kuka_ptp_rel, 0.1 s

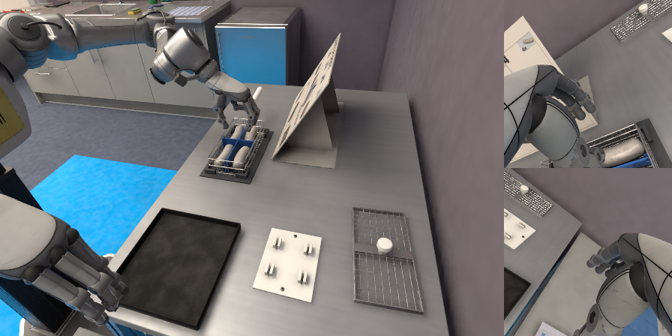R joints 60 64 -35 115 -118 92 -126, 584 -220 258, 0 0 -100, 100 0 0, 104, tips 9 -10 133, 25 112 135, 7 113 135, -11 113 131. L joints 42 73 -48 130 43 -79 75, 597 327 153, 0 0 -100, -99 -17 0, 48, tips 13 -19 134, 26 -83 135, 7 -83 136, -11 -44 71. Torso joints 748. Base. Camera 873 -338 583, -27 73 -63, 95 29 -7

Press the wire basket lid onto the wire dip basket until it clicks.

R: PTP_REL {A1 -0.08, A2 0.02, A3 0.00, A4 -0.14, A5 0.00, A6 -0.13, A7 -0.13}
L: PTP_REL {A1 0.11, A2 -0.14, A3 -0.07, A4 -0.11, A5 0.00, A6 -0.09, A7 -0.04}
L: GRIP(47.7)
SET_base({forward 1.2, left 0.3, turn_left -0.55})
